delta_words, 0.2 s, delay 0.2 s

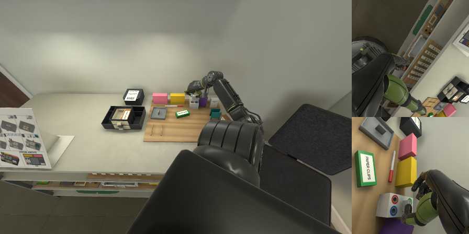R 116 514 665, 10 95 31, -92 -3 40, 19, tips 17 23 106, 17 71 108, 6 43 74, -10 40 66, -21 39 59. L -446 414 -27, 25 24 94, 24 -95 18, 96, tips 15 12 123, 21 -106 124, 4 -106 125, -13 -107 122, -28 -104 102. Base. Head -58 47. Camera 621, 0 73 68, 100 0 0

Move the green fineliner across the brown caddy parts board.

R right 51 up 2 away 36 cw 27 tipleft 5 close 7t500505499i501492498m501500499r500500500l500500500 L right 0 B500500500
